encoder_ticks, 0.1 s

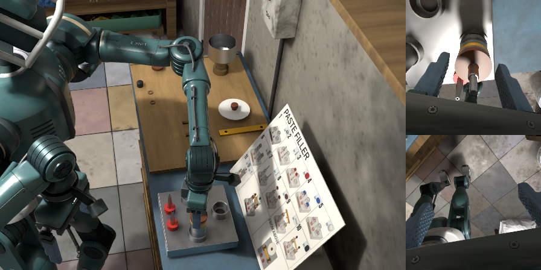R joints 118 70 -84 125 -62 110 -119, 310 -280 389, 0 0 -100, 0 -100 0, 110. L joints 91 13 -106 83 93 -74 77, 480 18 135, 0 0 -100, 14 -99 0, 60. Torso joints 488. Base. Camera 695 -754 1227, -19 68 -71, 95 30 3
3394,2845,1096,3471,1345,3304,692,110,3086,2196,838,2987,3110,1204,2925,60,488,0,0,2048

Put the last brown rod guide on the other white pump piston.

3393,2845,1096,3471,1344,3304,692,110,3092,2198,842,2990,3114,1197,2925,60,488,0,0,2048
